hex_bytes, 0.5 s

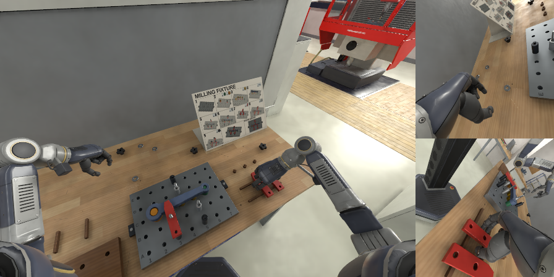R 235 605 317, -9 98 19, -89 0 -46, 41, tips 16 19 124, 24 74 126, 7 75 126, -10 40 66, -21 39 60. L -398 493 322, 0 100 0, -44 0 -90, 20, tips 15 -22 124, 15 -71 126, 6 -43 74, -10 -40 66, -21 -39 59. Base. Head 0 46. Camera 1480, 0 72 70, 100 0 0

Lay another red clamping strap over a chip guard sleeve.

800800800800800800B957FD8598008027D87F68007D37F6800800800800800800800800800800800800C9C800800800800800800800800800800800800800800800800800800800800
